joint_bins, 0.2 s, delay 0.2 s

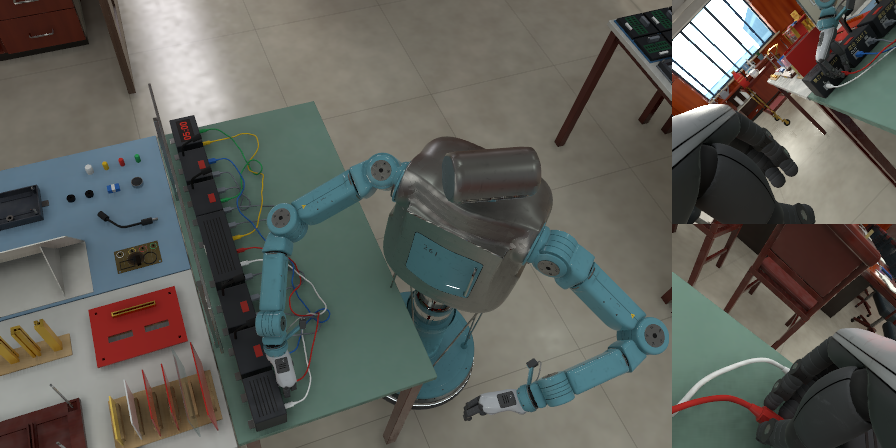R joints 59 42 -71 72 83 -42 -24, 562 -229 40, -3 3 -100, 72 70 0, 11, tips 15 31 125, 22 56 126, 4 58 126. L joints 9 70 -15 123 85 -40 -22, 419 250 182, 19 -23 -96, -62 73 -30, 28, tips 15 -25 125, 21 -68 126, 4 -68 125. Torso joints 348. Base. Camera 1048 117 1795, -49 -24 -84, -50 86 4

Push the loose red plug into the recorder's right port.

127 130 126 135 117 132 130 62 128 125 128 128 134 128 128 132 128 129 127 128 128 128 127 128 74 128 128 128 128 128 128 128 128 128 128 128 128 128
